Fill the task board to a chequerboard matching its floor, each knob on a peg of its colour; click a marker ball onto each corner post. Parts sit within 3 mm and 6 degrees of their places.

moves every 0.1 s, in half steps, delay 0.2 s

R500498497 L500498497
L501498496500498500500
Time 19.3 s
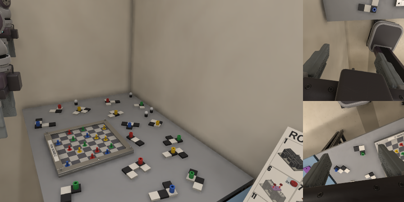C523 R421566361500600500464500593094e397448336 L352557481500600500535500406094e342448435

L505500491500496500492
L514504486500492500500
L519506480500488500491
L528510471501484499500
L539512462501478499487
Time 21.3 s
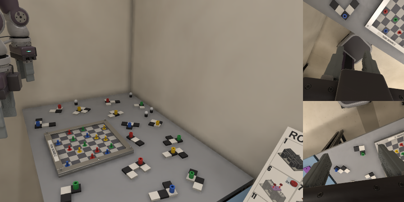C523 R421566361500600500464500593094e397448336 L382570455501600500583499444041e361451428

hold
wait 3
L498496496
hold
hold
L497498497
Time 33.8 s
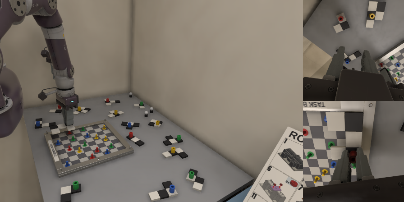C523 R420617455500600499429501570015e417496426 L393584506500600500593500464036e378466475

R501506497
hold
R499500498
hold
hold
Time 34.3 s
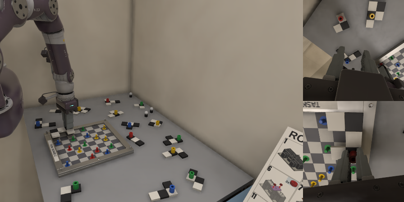C523 R419621455500600500429500570015e417500427 L393584506500600500593500464036e378466475

R502500499
R502502499
R500504500
R500506500
R502508499
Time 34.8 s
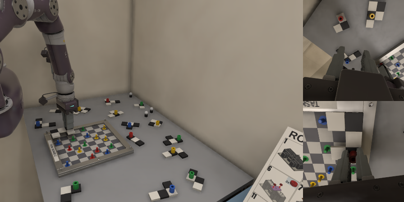C523 R419622455500600500429500570015e417501428 L393584506500600500593500464036e378466475

R502506499
R501504497
R501502497
hold
hold
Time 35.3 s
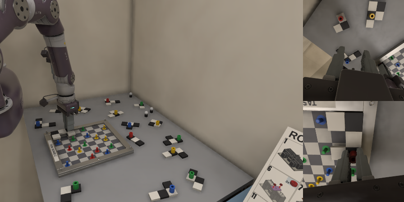C523 R420624456500600500429500570015e417503428 L393584506500600500593500464036e378466475

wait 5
R502500499
R502502499
R500504500
R499506498
R501506497
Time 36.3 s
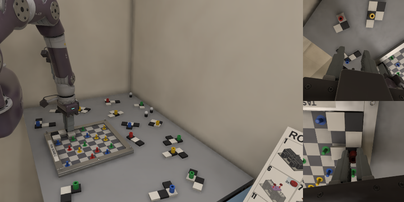C523 R420625456500600499429500570015e417503429 L393584506500600500593500464036e378466475

R501506497
R501504497
R501504497
hold
hold
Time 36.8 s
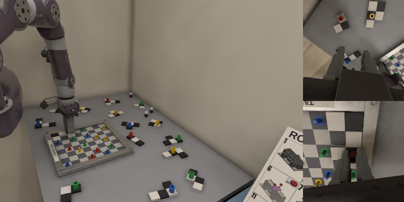C523 R420627455500600500429500570015e417505429 L393584506500600500593500464036e378466475

R501498497
hold
hold
R499496498
hold
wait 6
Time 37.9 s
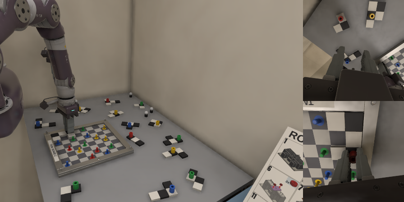C523 R420627456500600500429500570015e417505429 L393584506500600500593500464036e378466475

R498500497
hold
R499500496
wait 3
R499498498500500500518
hold
hold
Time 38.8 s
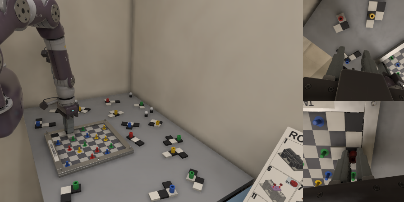C523 R419627455500600500429500570015e417505429 L393584506500600500593500464036e378466475

hold
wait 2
R501492497
R501486497
R501476497
R503466498
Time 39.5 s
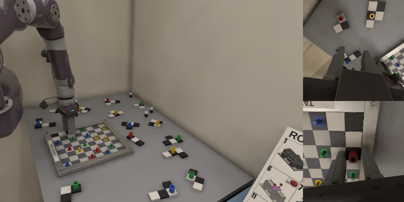C523 R420626455500600500429500570033e417504429 L393584506500600500593500464036e378466475

R511460498500494500500
R521460498500486500500
R533468500500478500500
R544476497500472500500
R549482499500468500500
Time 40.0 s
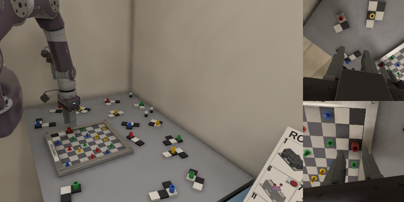C523 R423617455500600500424500565033e420496425 L393584506500600500593500464036e378466475

R553488501500466500500
R553490501499466498500
R553494501501466497500
R554496498502466499500
R555498497500466500500
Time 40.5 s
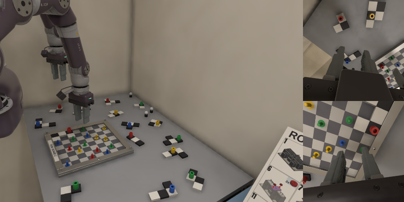C523 R437613456500600500407500537033e430495423 L393584506500600500593500464036e378466475

R557498499499466498500
R555498500499466498500
R552498499502466499500
R554500498502466499500
R554500498499466498500
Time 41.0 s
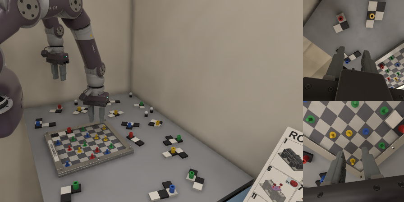C523 R453613456500600500400500505033e440497421 L393584506500600500593500464036e378466475

R555498500499466498500
R555500500502466499500
R555500500502466499500
R552500499502468499500
R549502499502470499500
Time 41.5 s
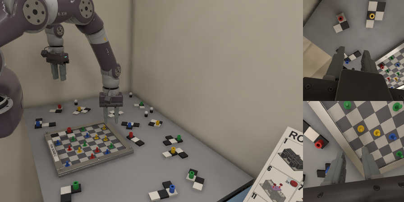C523 R469613457500600500404500471033e448501420 L393584506500600500593500464036e378466475

R544504497499472498500
R541508497499474498500
R535512499502478499500
R529514497502482499500
R525518498502484499500
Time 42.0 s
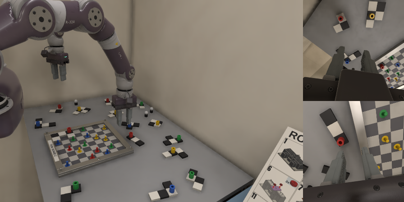C523 R482615457500600500416500446033e455507418 L393584506500600500593500464036e378466475

R521524498502486499500
R513524498
R506518498500498500500
R502512499
R500508500
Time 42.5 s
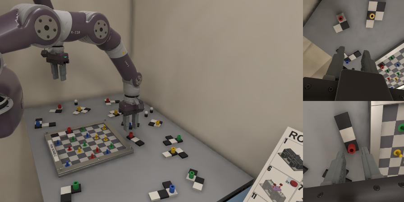C523 R487621457500600500423500436033e458515418 L393584506500600500593500464036e378466475

R500504500
hold
hold
hold
hold
hold
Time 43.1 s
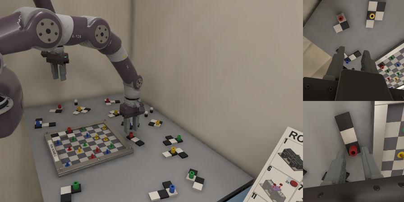C523 R487623457500600500423500436033e458516418 L393584506500600500593500464036e378466475

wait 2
R501502497
R502506496
R502512496499498498500
R502516496
R502518499
R501518497
R501512497
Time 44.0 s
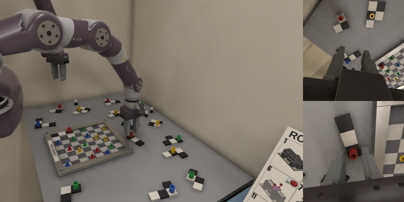C523 R488626457500600499423500436033e458519419 L393584506500600500593500464036e378466475

R499506498
hold
hold
R501498497502500499467
hold
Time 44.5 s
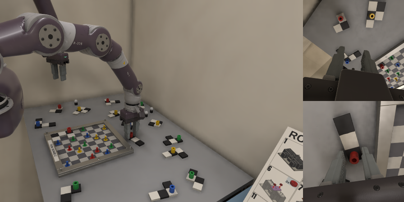C523 R488629457500600499423500436033e458522419 L393584506500600500593500464036e378466475

hold
hold
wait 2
R499492498
R499484498
R498472497
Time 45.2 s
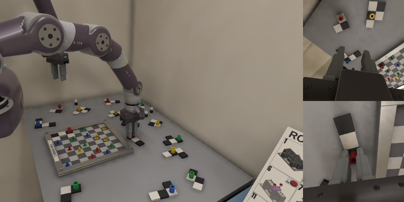C523 R488629457501600500423501436015e458521419 L393584506500600500593500464036e378466475

R498462497500502500500
R496460493498510501500
R494462492499518503500
R492468491501526502500
R488476489500530500500
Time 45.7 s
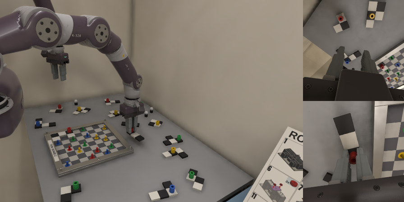C523 R488621457501600500420501440015e458513418 L393584506500600500593500464036e378466475

R486480486500532500500
R487482484500534500500
R490484485498536501500
R490486485498536501500
R488490486500534500500
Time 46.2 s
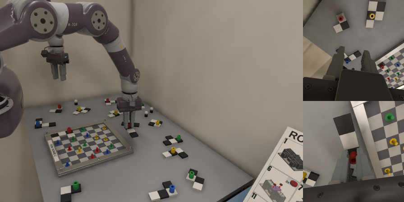C523 R485615454501600500406501467015e456505416 L393584506500600500593500464036e378466475

R488490489500534500500
R487490487500534500500
R487492487500534500500
R487494487500536500500
R487494484500536500500
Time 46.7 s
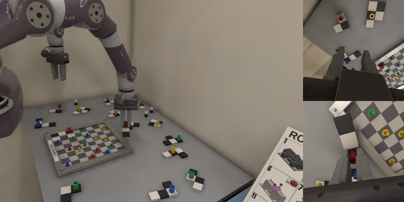C523 R481613451501600500400501500015e454501415 L393584506500600500593500464036e378466475

R488494486501534502500
R487496484499534503500
R488496486500536500500
R488498486500534500500
R490498485500534500500
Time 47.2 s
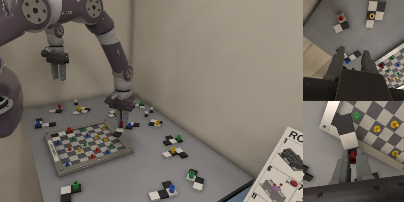C523 R478612448500600500406500534015e453498414 L393584506500600500593500464036e378466475

R489498483500536500500
R488496486500534500500
R488496486500534500500
R488498486498534501500
R490498488500534500500
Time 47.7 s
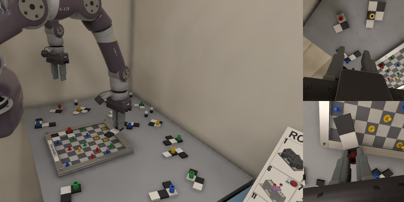C523 R475611444500600500423501564015e452495413 L393584506500600500593500464036e378466475

R488498486500536500500
R488498486501536502500
R488498486501534502500
R488498486500534500500
R490498488500536500500
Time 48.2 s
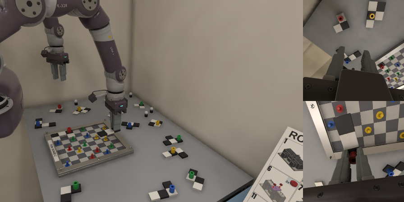C523 R472611441500600500449500586015e451494412 L393584506500600500593500464036e378466475

R487498487500536500500e501492504 Le499500498
R488498489500534500500
R488500489500534500500
R488500489500534500500
R486500486500534500500
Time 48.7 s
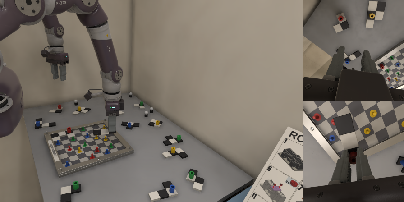C523 R469611438500600500481500598015e451492412 L393584506500600500593500464036e378466475

R486500486500534500500
R486498486500536500500
R487500484501536502500
R489502483501534502500
R490502485500534500500
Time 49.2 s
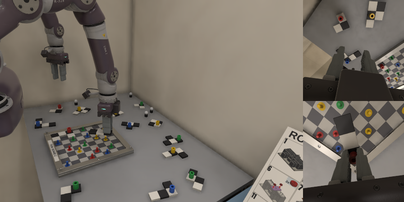C523 R465612435500600500516500599015e449490412 L393584506500600500593500464036e378466475

R490500485500534500500
R490500485500534500500
R487502484500536500500
R486504486500536500500
R488506486500534500500
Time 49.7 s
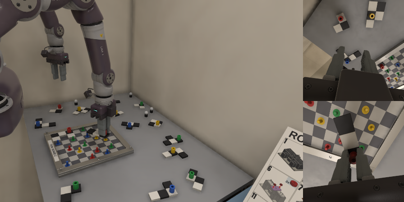C523 R462612432499600500548500588015e449490411 L393584506500600500593500464036e378466475

R490506488500532500500
R491504489500532500500
R491504489500530500500
R490504488500526500500
R491506489500524500500
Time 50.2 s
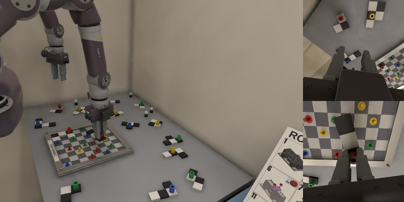C523 R459614429499600500573500568015e448490412 L393584506500600500593500464036e378466475

R492506491500522500500
R493510493500518500500
R493514493502514499500
R497516495502508499500
R498516497
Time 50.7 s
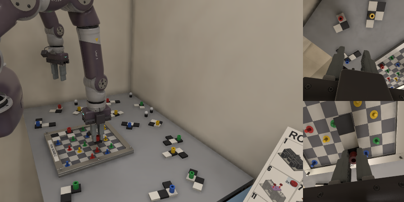C523 R457617427499600500586500551015e448492412 L393584506500600500593500464036e378466475

R499514498
R499510498
hold
hold
hold
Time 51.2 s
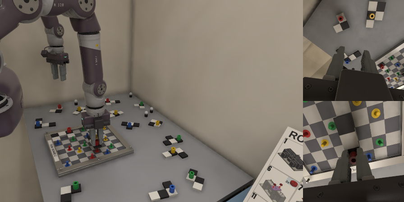C523 R457621427500600500587500549015e449495414 L393584506500600500593500464036e378466475

R499500496
R499502496
R501506497
R501508497
R499510496
R498510497
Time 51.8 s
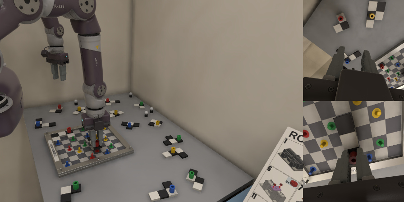C523 R457622427500600500587500549015e449497414 L393584506500600500593500464036e378466475

R499512496
R501510497
R501508497
R499508496
hold
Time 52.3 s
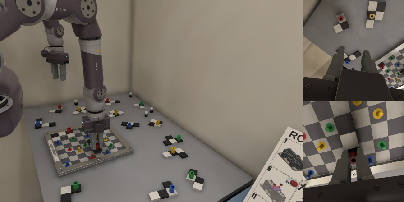C523 R457625427500600501587500549015e449499415 L393584506500600500593500464036e378466475

R499502496
hold
hold
hold
hold
R499500498
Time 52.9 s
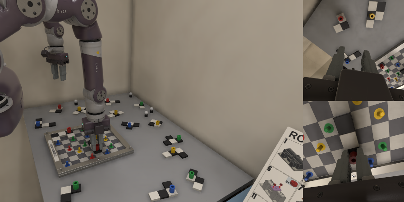C523 R457626427500600501587500549015e450500415 L393584506500600500593500464036e378466475

R499502498
R499502498
hold
hold
R499500496500500500518
hold
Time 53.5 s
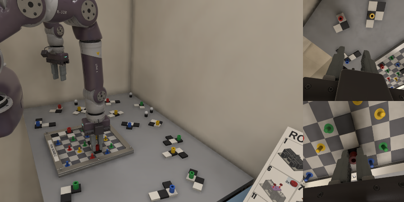C523 R457627427500600501587500549015e450501415 L393584506500600500593500464036e378466475

hold
R499498498
hold
hold
R502492499
R502486499
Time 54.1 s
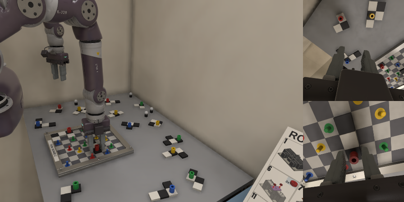C523 R457627427500600500587500549033e450501415 L393584506500600500593500464036e378466475

R501476497
R501466494
R504458488
R506456477
R514462455500496500500
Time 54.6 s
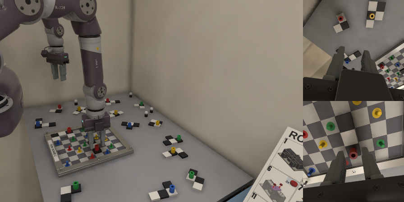C523 R457621426500600501587500549033e449494412 L393584506500600500593500464036e378466475

R522472435500494500500
R527482425498494501500
R530490418498492501500
R530496411500492500500e532494436 Le501500502
R528500407500492500500e526500427 Le502500503
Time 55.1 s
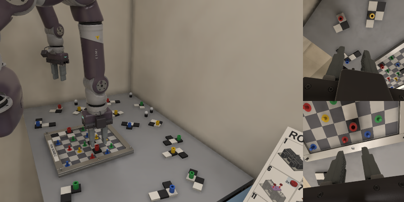C523 R463613411500600501585500553033e455486400 L393584506500600500593500464036e378466475

R526500409500492500500e525502426 Le502500503
R530500411500494500500e526502427 Le502500503
R531502413500494500500e526504427 Le502500503
R530504415500492500500e523506430 Le502500503
R532502414501492502500e519504427 Le502500503
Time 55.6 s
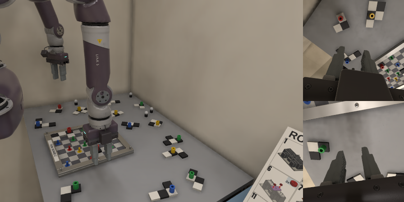C523 R471612387500600500581500559033e462486380 L393584506500600500593500464036e378466475

R530498415501492502500e515502428
R527496417500492500500e513500432
R522498421499494498500e512502439 Le500502500
R524504427499494498500
R525510436497494499500
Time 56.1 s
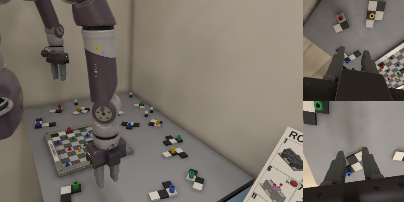C523 R479612365499600501576500565033e465487361 L393584506500600500593500464036e378466476

R522516442497496499500
R521520448499496498500
R514526455
R507532464500498500500
R504534481
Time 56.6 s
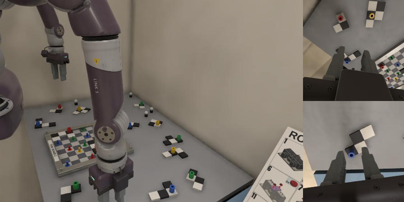C523 R485616350500600501573500568033e469490351 L393584506500600500593500464036e379466476

R501534494497498499500
R499530498
R499526498
R499520498
R499516498
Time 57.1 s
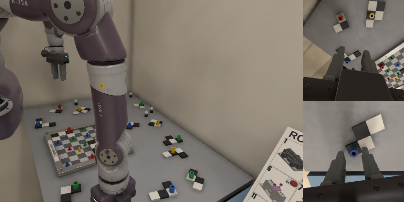C523 R487626345499600500572500569033e474501347 L393584506500600500593500464036e379466476

R499510498
R497506499
R498502501
hold
hold
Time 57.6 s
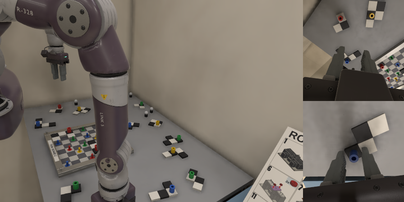C523 R487629345500600500572500569033e475503347 L393584506500600500593500464036e379466476

R499498498502500499466
hold
R497498499500500500500
hold
hold
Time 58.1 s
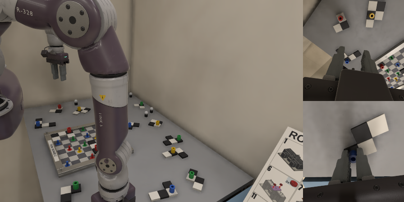C523 R487629345500600500572500569015e475503347 L393584506500600500593500464036e379466476

hold
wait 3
R498498501
hold
hold
hold
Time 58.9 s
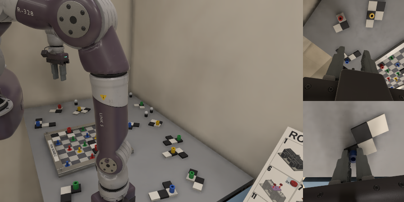C523 R487629346500600500572500569015e475503347 L393584506500600500593500464036e379466476

R497494499
R497486499
R497476499
R498466501
R497456507500498500500
R491450515500494500500
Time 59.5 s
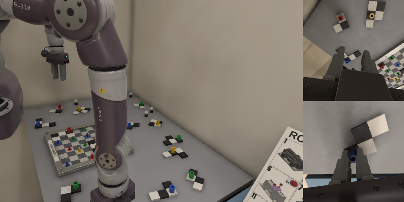C523 R486625346500600500572500569015e473499347 L393584506500600500593500464036e379466476

R483450535500488500500
R474454555501484502500
R467468567501478502500
R463482575501474502500
R464490579501474502500
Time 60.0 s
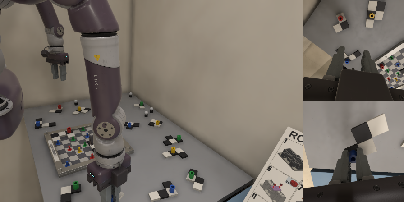C523 R481613357500600500562500578015e467487357 L393584506500600500593500464036e379466476

R465494581500474500500
R464496586500474500500
R463494589500474500500
R462498587500474500500
R461502583501474502500
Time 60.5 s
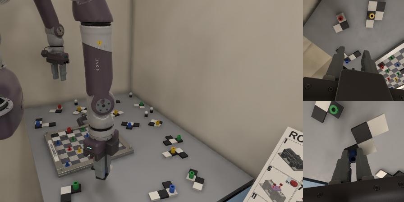C523 R472611381500600499541501591015e461485376 L393584506500600500593500464036e379466475

R460502581501474502500
R459498582502474499500
R462496585502474499500
R465498585501474502500
R462500585501474502500
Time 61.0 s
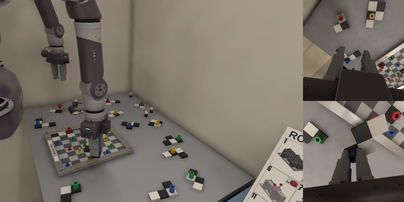C523 R461611404500600499517501598015e451485394 L393584506500600500593500464036e379466475

R462498585503474501500
R461500583503474501500
R460502581501474502500
R462502577501474502500
R463504575501476502500
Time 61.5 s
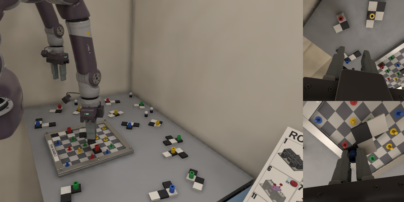C523 R451611427500600499492501600015e440488408 L393584506500600500593500464036e379466475

R468508567503478501500
R472510559503480501500
R476512551501484502500
R479518545501486502500
R487522535503488501500
